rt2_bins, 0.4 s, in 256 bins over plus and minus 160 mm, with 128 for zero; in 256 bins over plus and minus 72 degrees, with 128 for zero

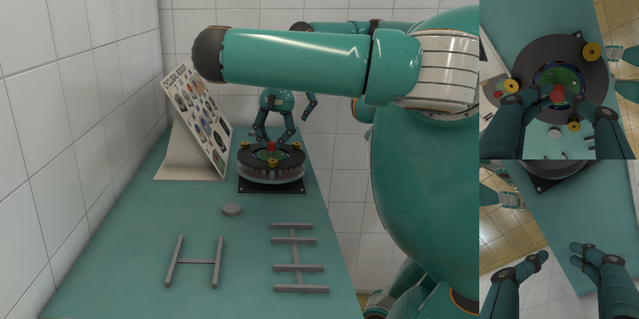R 406 -242 120, 0 0 -100, 100 5 0, 32, tips 0 -25 145, 12 23 146, -12 24 147. L 391 -26 106, 6 0 -100, -100 1 -6, 14, tips 0 15 145, 12 -16 146, -12 -16 147. Base. Camera 41 829 452, 43 -81 -39, -89 -46 0

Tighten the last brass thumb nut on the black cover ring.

0 128 128 128 128 128 128 191 128 128 128 128 128 128 128 128 128 129 129 124 128 128 128 255 128 128 128 128 128 128 128 128 128 128 128 128
